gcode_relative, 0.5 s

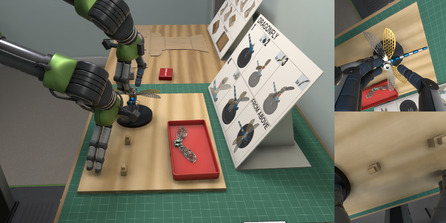R 450 -182 17, 0 1 -100, -33 -94 -1, 126, tips 0 -104 126, 12 102 129, -12 101 129. L 502 -38 119, 0 0 -100, 53 85 0, 32, tips 0 24 145, 12 -24 146, -12 -24 147. Base. Camera 570 -835 544, 3 84 -54, 100 -4 0

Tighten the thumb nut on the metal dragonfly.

T2 G91 G1 X-0.2 Y-0.2 Z-0.7 A0.0 B0.0 C0.0 S24.5
T2 M100 (thumb) 0.0 -4.7 0.1
T2 M100 (index) 0.0 4.7 -0.2
T2 M100 (middle) 0.0 4.8 0.0
